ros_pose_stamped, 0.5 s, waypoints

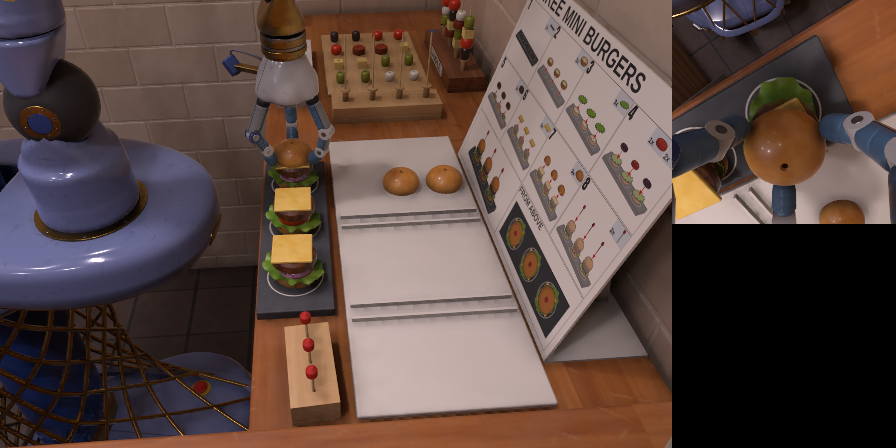R 350 88 978, 0 0 -100, 77 63 0, 54, tips 0 -35 147, 31 18 147, -30 17 147. Base. Camera 494 -612 1435, -9 76 -65, 99 10 -2
pose: {position: {x: 0.3497, y: 0.0875, z: 0.9784}, orientation: {x: 0.428, y: 0.904, z: 0.000, w: 0.002}}
gripper: {position: 0.0538}
thumb: {thumb_x: 0.0000, thumb_y: -0.0345, thumb_z: 0.1468}
index: {index_x: 0.0307, index_y: 0.0176, index_z: 0.1468}
middle: {middle_x: -0.0302, middle_y: 0.0175, middle_z: 0.1467}
base: {forward: 0.0000, left: 0.0000, turn_left: 0.000}

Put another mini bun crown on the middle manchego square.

pose: {position: {x: 0.3730, y: 0.0900, z: 1.0172}, orientation: {x: 0.462, y: 0.887, z: 0.000, w: 0.002}}
gripper: {position: 0.0661}
thumb: {thumb_x: 0.0000, thumb_y: -0.0403, thumb_z: 0.1468}
index: {index_x: 0.0355, index_y: 0.0212, index_z: 0.1468}
middle: {middle_x: -0.0359, middle_y: 0.0211, middle_z: 0.1468}
base: {forward: 0.0001, left: 0.0000, turn_left: 0.000}
